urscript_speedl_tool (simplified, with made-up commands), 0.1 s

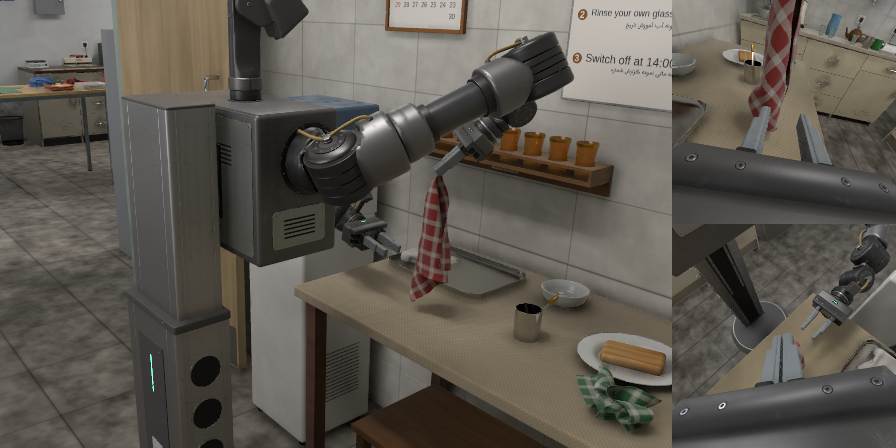R 240 331 1443, -72 70 5, -6 -12 99, 1. L 142 553 1524, 62 21 -76, -77 0 -63, 34. Base. Camera 689, 1 31 95, 100 -2 0

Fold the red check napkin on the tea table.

right: speedl(in_tool([0.000, 0.000, 0.000, 0.00, 0.00, 0.00]), a=5)
right: rq_move(255)
left: speedl(in_tool([0.000, 0.000, 0.000, 0.00, 0.00, 0.00]), a=5)
left: rq_move(176)
set_base([0.000, 0.000, 0.00])
